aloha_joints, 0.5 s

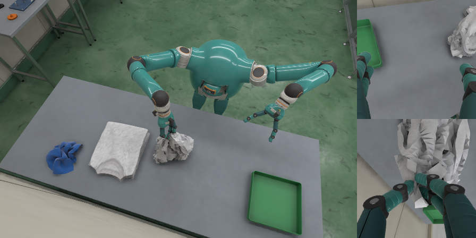R joints 128 68 -78 89 -73 82 73, 587 -154 290, 27 22 -94, -90 39 -17, 0, tips 0 -11 147, 12 5 148, -12 8 148. L joints 91 122 -40 133 -65 52 -64, 439 268 319, 61 -35 -71, -39 -91 12, 126, tips 0 75 145, 12 -74 147, -12 -74 147. Torso joints 406. Base. Camera 961 -3 1218, -45 -13 -88, -28 96 1
[1.588, 2.135, -0.701, 2.313, -1.132, 0.915, -1.119, 1.00, 0.000, 0.075, 0.145, 0.012, -0.074, 0.147, -0.012, -0.074, 0.147, 2.238, 1.191, -1.358, 1.547, -1.283, 1.434, 1.271, 0.00, 0.000, -0.011, 0.147, 0.012, 0.005, 0.148, -0.012, 0.008, 0.148, 0.406, 0.000, 0.000, 0.000]

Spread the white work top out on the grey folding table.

[1.593, 2.138, -0.695, 2.311, -1.126, 0.922, -1.120, 1.00, 0.000, 0.075, 0.145, 0.012, -0.074, 0.147, -0.012, -0.074, 0.147, 2.352, 1.229, -1.256, 1.493, -1.211, 1.428, 1.386, 0.00, 0.000, 0.021, 0.128, 0.012, -0.018, 0.134, -0.012, -0.017, 0.134, 0.405, 0.000, 0.000, 0.000]
